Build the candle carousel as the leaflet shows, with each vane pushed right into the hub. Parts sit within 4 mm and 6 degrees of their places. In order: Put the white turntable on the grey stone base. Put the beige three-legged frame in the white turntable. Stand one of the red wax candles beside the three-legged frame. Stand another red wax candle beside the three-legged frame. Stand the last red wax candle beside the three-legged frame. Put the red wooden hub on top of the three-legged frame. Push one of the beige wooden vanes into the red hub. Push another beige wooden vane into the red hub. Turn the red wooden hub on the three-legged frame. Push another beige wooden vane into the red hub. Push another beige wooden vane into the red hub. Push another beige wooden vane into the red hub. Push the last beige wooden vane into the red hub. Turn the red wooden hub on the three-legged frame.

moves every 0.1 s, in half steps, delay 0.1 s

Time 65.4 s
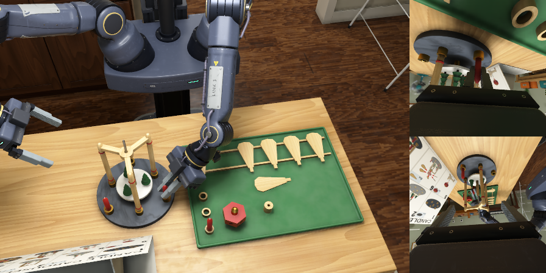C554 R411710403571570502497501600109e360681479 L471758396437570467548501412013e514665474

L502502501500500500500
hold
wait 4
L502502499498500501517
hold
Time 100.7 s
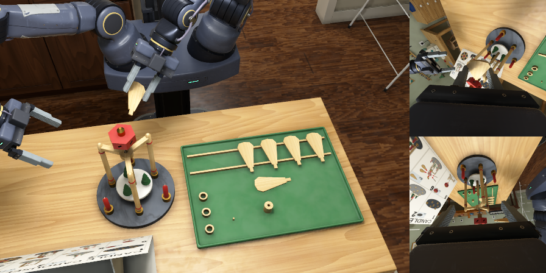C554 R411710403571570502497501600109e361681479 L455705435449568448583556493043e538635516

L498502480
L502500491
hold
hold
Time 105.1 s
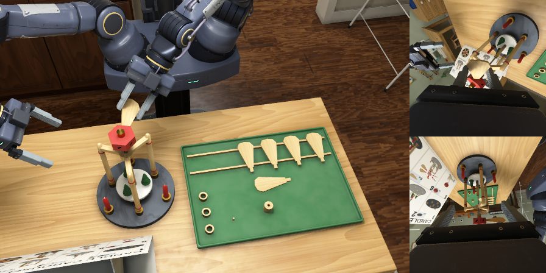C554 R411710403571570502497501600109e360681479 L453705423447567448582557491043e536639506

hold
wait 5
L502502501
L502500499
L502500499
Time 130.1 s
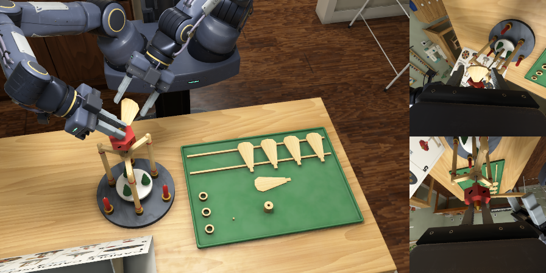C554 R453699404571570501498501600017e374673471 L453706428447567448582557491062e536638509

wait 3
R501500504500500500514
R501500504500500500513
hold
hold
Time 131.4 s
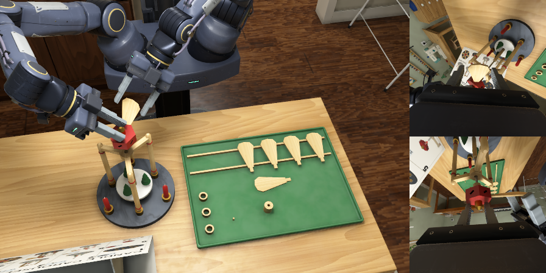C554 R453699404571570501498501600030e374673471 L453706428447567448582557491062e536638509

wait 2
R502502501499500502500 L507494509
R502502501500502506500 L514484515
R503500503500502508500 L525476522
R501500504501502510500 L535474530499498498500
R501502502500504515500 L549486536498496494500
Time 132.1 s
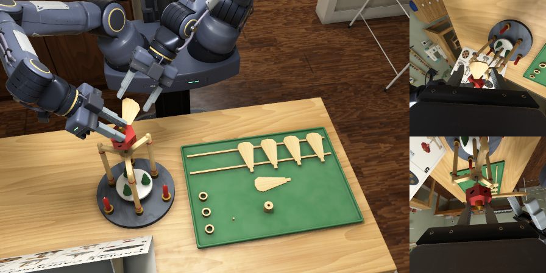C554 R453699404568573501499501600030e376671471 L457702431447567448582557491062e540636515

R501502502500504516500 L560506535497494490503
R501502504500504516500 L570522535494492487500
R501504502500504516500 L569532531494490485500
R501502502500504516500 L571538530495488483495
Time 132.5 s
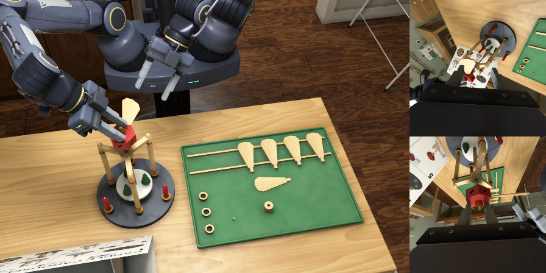C554 R453699404559581499501500600030e380667471 L470704438456569443586550493065e544634527

R501502502500504516500 L571540530495490483500
R499502502500504516500 L573540532493490483500
R499502502500504516500 L571540530493490483504
R499500504500504516500 L570546520495490483500
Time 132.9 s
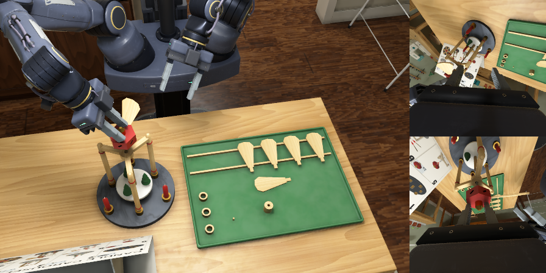C554 R453699404549587498504500600030e384664470 L485712444469571437592539498059e546633536

R501500504500504516500 L567552508497490482500
R501502502500506516500 L565556496497490482500
R499502502500506516500 L564560491497490482500
R499502502500504516500 L563562489497492482500
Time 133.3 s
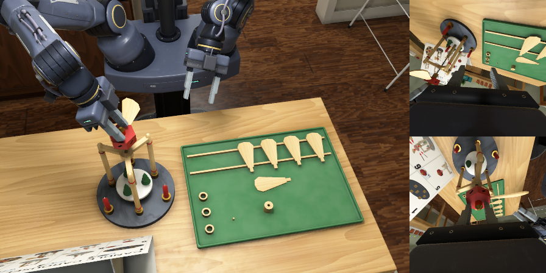C554 R453699404538593497508500600030e389661470 L499722445482573434596527504059e545633534

R499502502500504516500 L563560487497492482500
R499504502502506516500 L561560489497492482500
R499504504502506516500 L564562491497492482503
R499506504502504516500 L564562492498492484500
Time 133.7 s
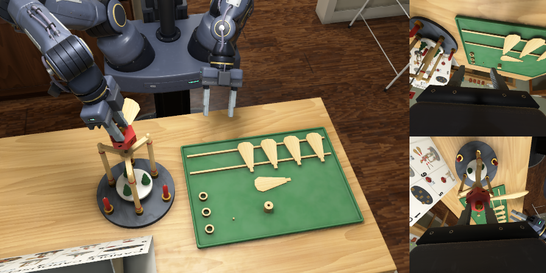C554 R452700404526597497512500599030e394660469 L513735442496573432599514509059e542634524

R499504504502504516500 L562562493496492485500
R499504502502506516500 L556562491496492485500
R499502502502506516500 L549566489496494487496
R499504502502504516500 L538572487497496490500
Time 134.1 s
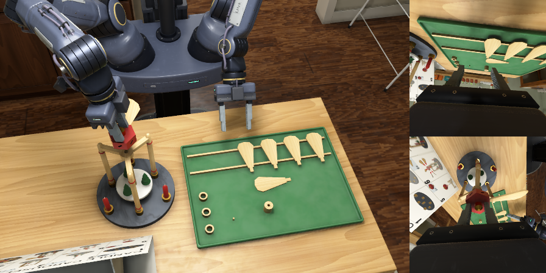C554 R452700404514599498516499599030e399659467 L526748439508571430599503515062e544640508

R499504502500504516500 L527578486e531556419
R499502504500504515500 L518570489499500498506e541558432
R500502506501504512500 L510556493500500500500e540550451
R499502504502502508500 L505538496
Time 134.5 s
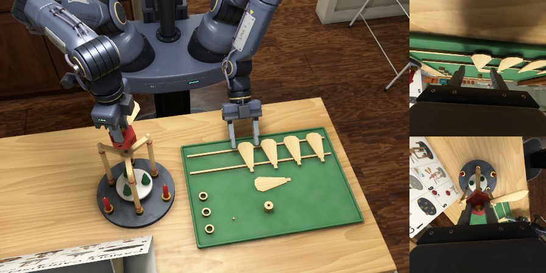C554 R452701404502600499519501598030e403658466 L531765436511571430599500516058e551652492

R497502503501502504500 L504524499e523524485
L502512499
hold
R501502502
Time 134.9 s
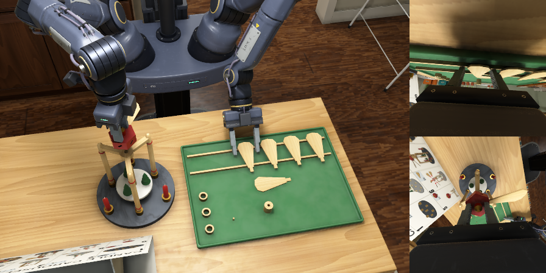C554 R451701404500600500520500598030e404658466 L532768436511570430599500516058e554656490

hold
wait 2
R499500502501500502470 L501502502500500500460
L501502502500500500460
L501502502500500500460
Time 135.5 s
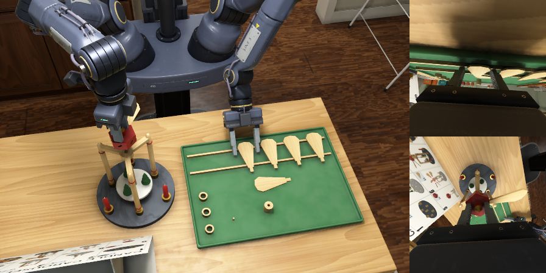C554 R452701404500600500520500598028e405659465 L532768436511571430599500516058e554656490

hold
L499502502500500500490
L499502502500500500490
L499502502500500500490
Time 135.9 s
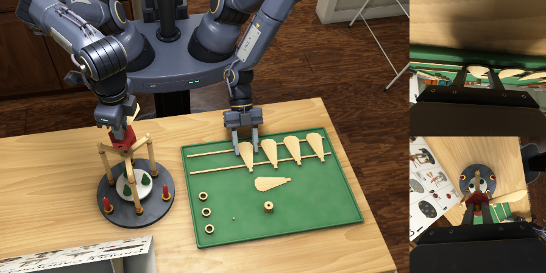C554 R452701404499600500520500598017e405659465 L532768436511571430599500516047e554656490

L499502502500500500490
hold
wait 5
R499502504
hold
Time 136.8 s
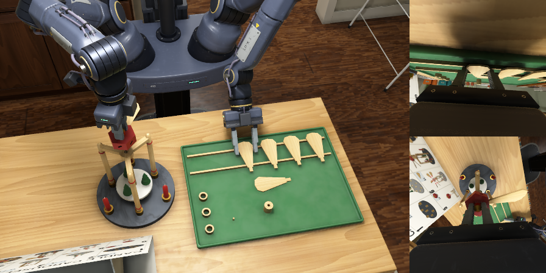C554 R452701404500600500520500598017e404658465 L532768436511571430599500516047e554656490

R499502502 L501504502
hold
hold
R499504502500498500500 L501492502
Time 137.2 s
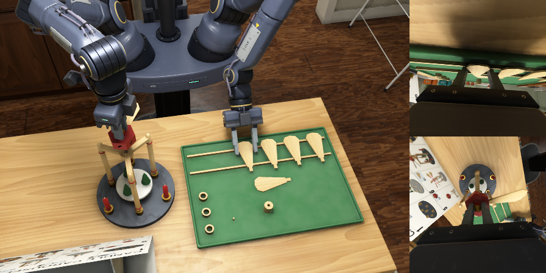C554 R451701404500600500520500598017e404658465 L532767436511571430599500516046e554656490

R499504502500494500500 L500480500501498502500e507480527
R501504502500492500500 L498460499499498504500
R501502502500490500500 L496446501500500506500
R501502504500488500500 L482434503500504508500
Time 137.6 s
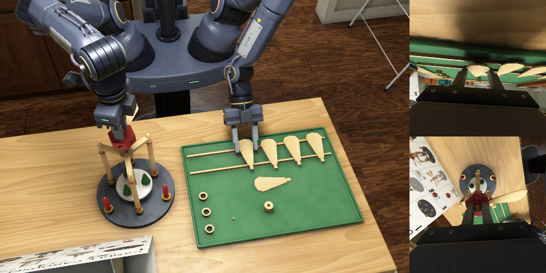C554 R451701404500600500516500599017e404659465 L532761436510571430599502517046e555650498

R499502504500484500500 L472428504499510513500
R499502502500484500500 L464428506499512517500
R501502502500484500500 L463428508499514517500
R501502502498484501500 L465426508499516517500
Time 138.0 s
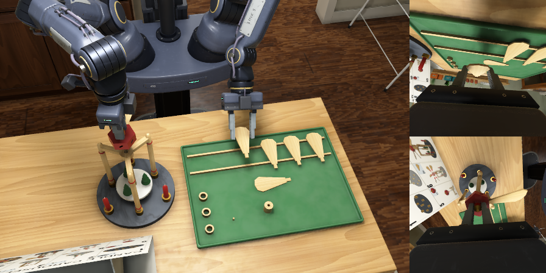C554 R451701404500600500505500600017e404659465 L525746436498571430599512510046e553640516

R499502502498486501500 L469428507499514517500
R499502502500490500500 L476450505499510513500
L484472502500506508500
R501502502500496500500 L488486503499504504500
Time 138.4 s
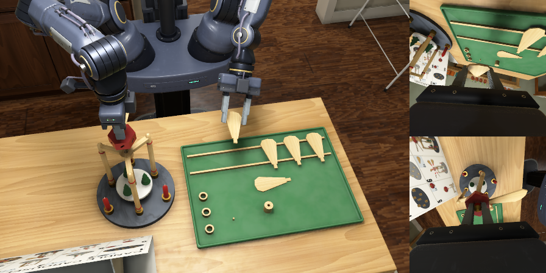C554 R451701404500600500496500600017e404659465 L519732437485570430597522501046e551636528

R501502504500496500500 L491488505499504504500
R499502504500496500500 L491488507499504504500e478490519
R499502502499496498500 L489486505499504504500
L487488504501504504500e466488513
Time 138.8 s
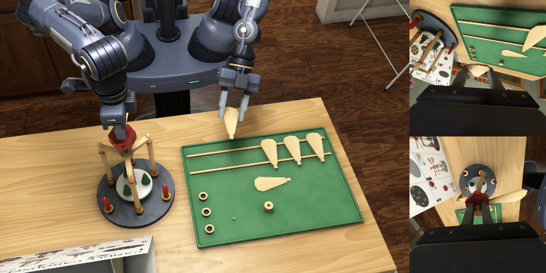C554 R451701404500600500493500600017e404659465 L517728438480569430597526498046e548634532

R501502502500496500500e498506494 L488488503501504504500e460486513
R501502502500494500500 L476478503500506506500
R499502502500492500500 L463470502501510510500
R499502502500490500500 L453466503501512512500
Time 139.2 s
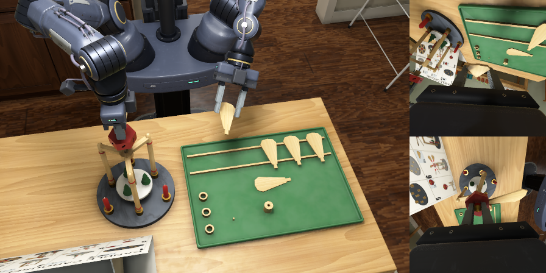C554 R452701404500600500489500599017e403660464 L513723438474568432595530494046e540632536

R501502502500488500500 L443464503502516514500
R501502502500486500500 L435462504502518516500
R501502502498484501500 L428458503505520517500
R499502502498484501500 L428454503505520517500
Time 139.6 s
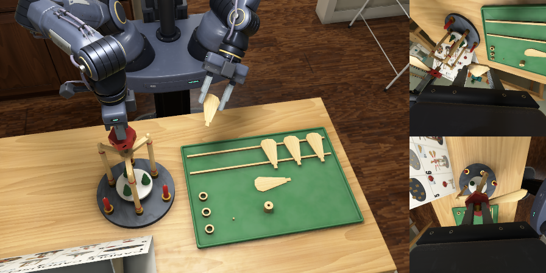C554 R452701404500600500480500598017e403660464 L500715439459566437590540484046e538631538

R499502504500484500500 L426454504503520518500
R499502504500484500500 L428458501503520518500
R501502502500484500500 L426472494502518516500
R501502502500486500500 L423488486504516513500
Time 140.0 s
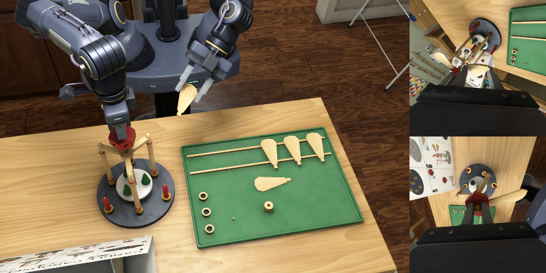C554 R451701405500600499468501595017e403660464 L484705439442562447581552473046e533631535

R501502502500486500500 L424502480503514512500
R501502504500484500500 L427508475503512510500
R501502504500486500500 L442508470502508506500
R499502502500490500500 L460504468501504504500
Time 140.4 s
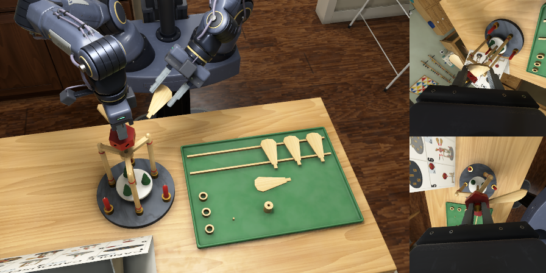C554 R452701404500600500458500591017e403661464 L468705433433559454574559467046e523631524

R501502502500492500500 L475502472
L488502480
R503502503500498500500 L495500491
hold
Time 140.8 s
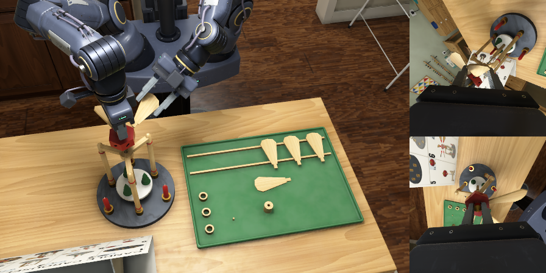C554 R451701404500600500454500589017e403661464 L463706428432558455573560466046e519633520

R501502504
hold
hold
L502500501498502499500
L501498502497502497500
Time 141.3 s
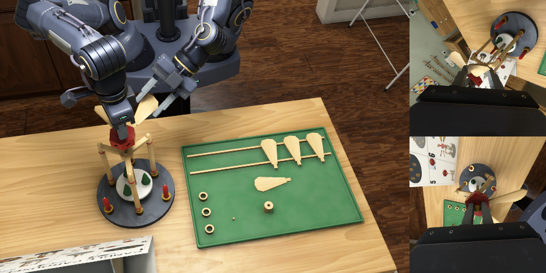C554 R452701404500600500453500588017e403661464 L463705427432558455573559466046e519633520

L499496502496502495500
L497494503496502495500
L499496502497502497500
L499498502499502496500
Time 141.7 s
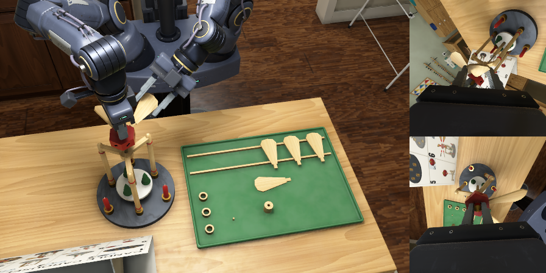C554 R451701404500600500453500588017e403661464 L463704427433559455574556463046e518632521

hold
hold
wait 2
L500502500
hold
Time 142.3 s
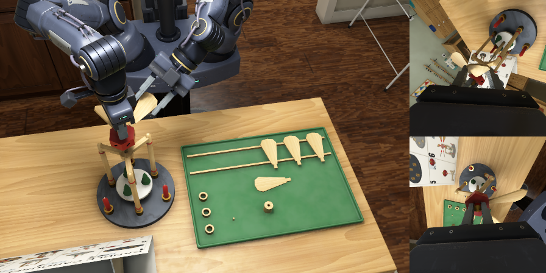C554 R452701404500600500453500588017e403661464 L463704427434560455575555463046e517632521

L498502501
L498502499
L497502497
L498502494
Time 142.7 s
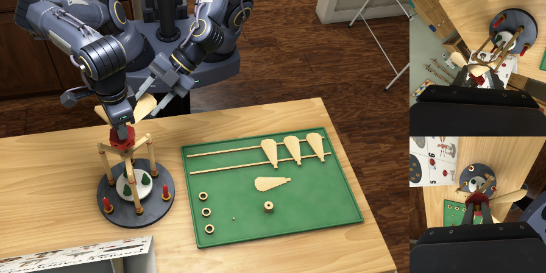C554 R452701404500600500453500588017e403661464 L462704426434560455575555463046e517633520

L498502494
L496502495
L497500497
L497500497
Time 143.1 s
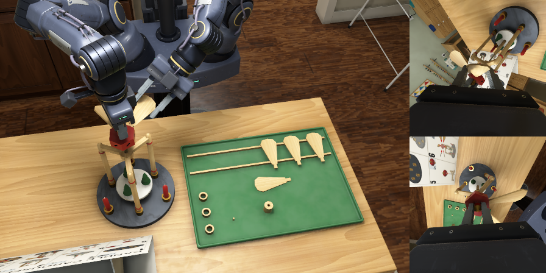C554 R451701404500600500453500588017e403661464 L461704425434560455575555463046e515633519

L499500496498500501500
L496500495
L496502495
L497502497
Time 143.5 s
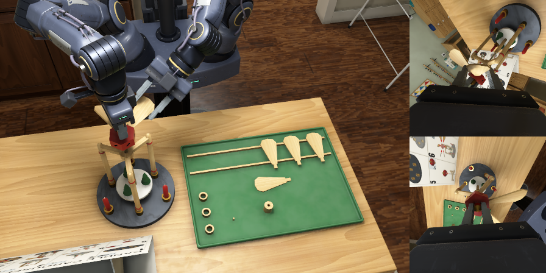C554 R451701404500600500453500588017e403661464 L461704423434560455575555463046e515633518

L499502496
L499500496
L499500496
hold
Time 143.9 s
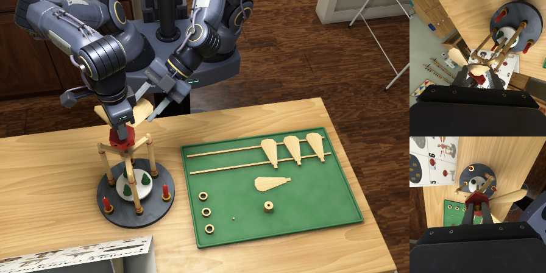C554 R451701404500600499453500588017e403661464 L460704422434560455575555463045e514634517

L498502499
L498502499500500500490
hold
hold
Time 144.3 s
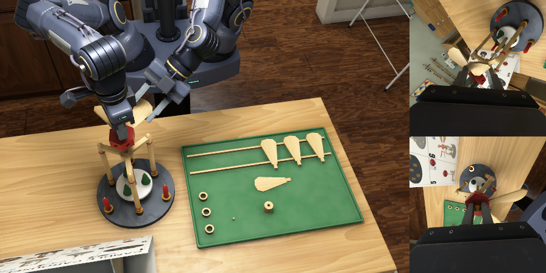C554 R451701404500600499453501588017e403661464 L460704422434560455575555463044e513634516

R504502505500500500500
hold
R501502502 L501502502
hold
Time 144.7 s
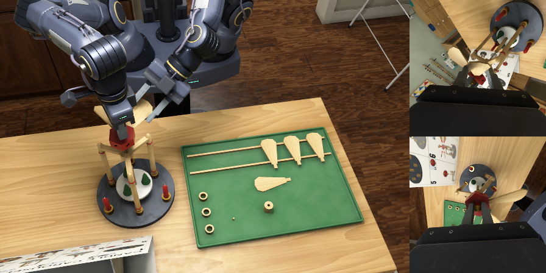C554 R451701404500600499453501588017e403661464 L460704422434560455575555463043e513634516

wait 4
L501500504500500500519
hold
hold
hold
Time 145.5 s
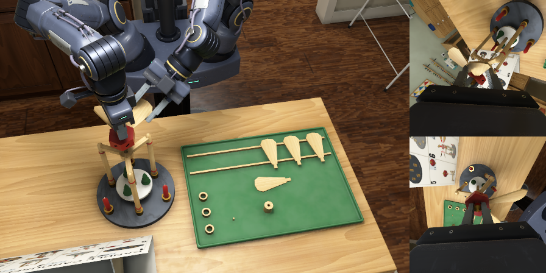C554 R451701404500600499453501588017e403661464 L460704422434560455575555463057e513634516

hold
hold
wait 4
L508496506
L518488512
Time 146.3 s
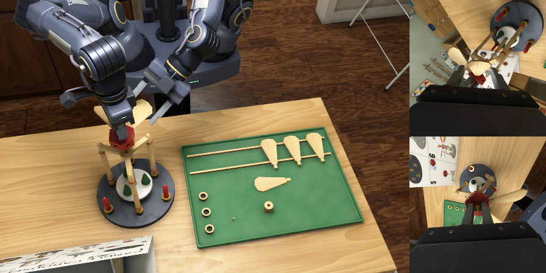C554 R451701404500600499453501588017e403661464 L460704422434560455575555463062e514634517

L531480521
L537478527499498498500
L545488533501490496500
L548504539502484491503
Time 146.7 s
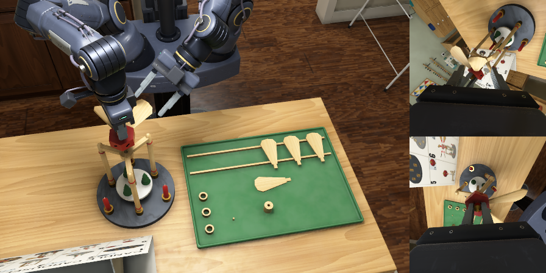C554 R451701404500600499453500588017e403661464 L468700427436561453577554465062e520631524

L547520541501480487500
L547530541500476485500
L547536541500474485496
L549540542501474487495e488496553
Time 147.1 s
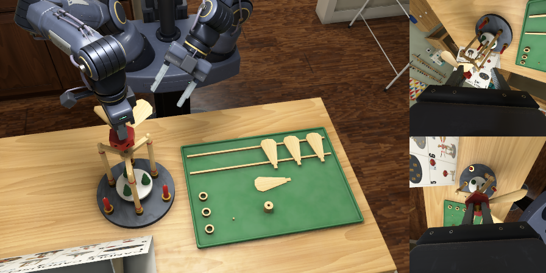C554 R451701404500600499453500588017e403661464 L479706437453567443587545481065e524630536

R501502502500496500500 L549540542500474485500e464498556
R499502502500492500500 L549540542502474485505e443502555
R499502502500486500500 L551540536500476485514e436506547
R501502504498482501500 L555540526498480486500e441508533
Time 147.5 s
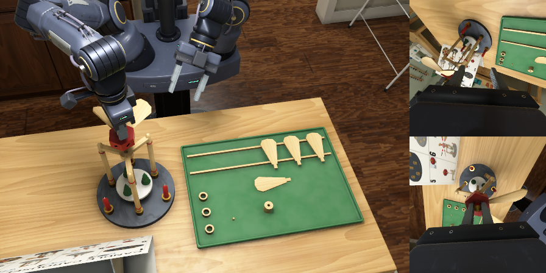C554 R451701404500600500448500585017e403661463 L489713444469571436593537496060e515630547

R501502504498478501500 L563542516500486485500
R501502502500474500500 L570544505500490485500e498500486
R501502502500472500500 L574548498498492486485
R501502502500472500500 L571548495498494486500
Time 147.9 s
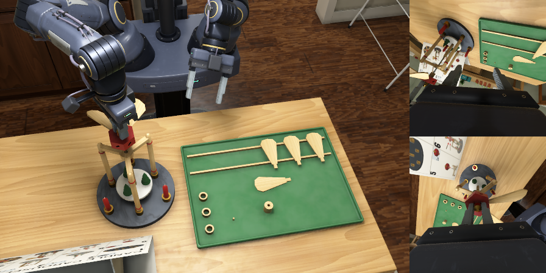C554 R451701404500600499433501575017e402662463 L503722446482573434596527504074e516630545

R501500504500472500500 L571546495498494486500
R501500502500474500500 L567542496499494488500
R501500502500476500500 L563542497499494488500
R501500504500480500500 L553538498497496490500
